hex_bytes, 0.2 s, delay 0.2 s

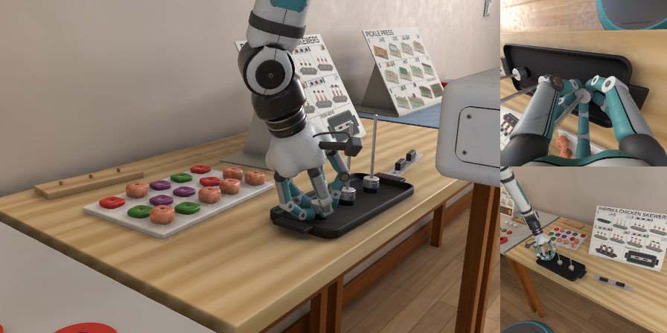R 113 304 809, 36 90 25, -93 35 8, 24, tips 0 -19 146, 18 -5 146, 13 18 146, -11 15 146, -19 -6 146. Base. Camera 334, 0 29 96, 100 0 0

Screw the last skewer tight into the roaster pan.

7FD804800859895990F128008307CF7B081A7B57BB7BE7A98247D17BD84C80C7B2800800800
